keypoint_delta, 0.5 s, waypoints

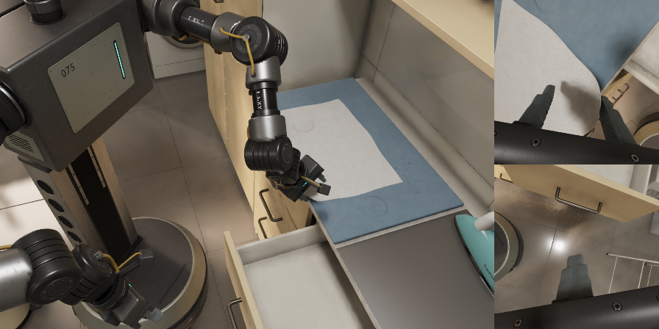R -181 773 314, 43 90 5, 68 -28 -68, 0. L 178 828 682, 46 82 34, -66 58 -48, 60. Camera 1715, 0 73 68, 100 0 0

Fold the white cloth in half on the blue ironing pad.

R500500500498501504504499498 L500481500539465529461534472
